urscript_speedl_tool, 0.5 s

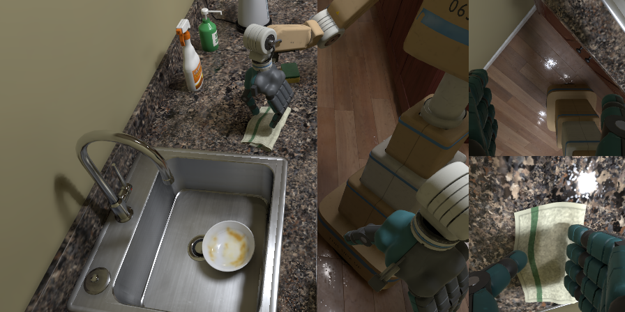R 54 727 798, 7 100 -4, 89 -8 -45, 57, tips 0 -43 180, 43 40 184, 14 40 184, -14 40 184, -43 40 184. L 252 613 199, 0 100 0, -58 0 82, 156, tips 0 97 180, 43 -93 183, 14 -93 183, -14 -93 183, -43 -93 183. Camera 1650, -6 77 64, 100 8 0

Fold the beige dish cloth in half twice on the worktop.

speedl(in_tool([0.000, -0.008, 0.009, 0.01, 0.01, 0.00]), a=5) # right
rq_move(142) # right
set_thumb([0.000, -0.010, 0.000]) # right
set_index([0.000, 0.013, 0.000]) # right
set_middle([0.000, 0.013, 0.000]) # right
set_ring([0.000, 0.013, 0.000]) # right
set_little([0.000, 0.013, 0.000]) # right
speedl(in_tool([0.000, 0.000, 0.000, 0.00, 0.00, 0.00]), a=5) # left
rq_move(0) # left
set_thumb([0.000, 0.000, 0.000]) # left
set_index([0.000, 0.000, 0.000]) # left
set_middle([0.000, 0.000, 0.000]) # left
set_ring([0.000, 0.000, 0.000]) # left
set_little([0.000, 0.000, 0.000]) # left
